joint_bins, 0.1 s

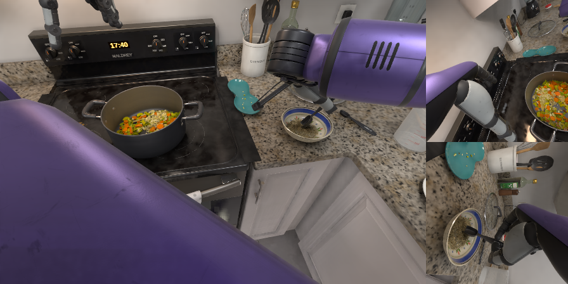R joints 101 -3 -97 90 -138 98 -135, 804 71 123, 38 -63 -68, 86 51 1, 0, tips 29 63 196, 31 99 198, 11 79 109, -17 75 98, -39 73 89. L joints 10 70 52 118 83 -115 13, 462 750 312, 0 0 -100, -100 0 0, 168, tips 26 19 216, 37 -182 218, 7 -183 219, -22 -184 213, -49 -181 180. Torso joints 430. Camera 120 46 548, 56 40 -73, 57 -82 -1

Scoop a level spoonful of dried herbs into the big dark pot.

128 128 131 129 130 129 130 0 128 128 128 128 128 128 128 128 128 128 128 128 128 128 128 128 129 128 128 129 128 128 255 128 128 128 128 128 128 128 128 128 128 128 128 128 128 128 126
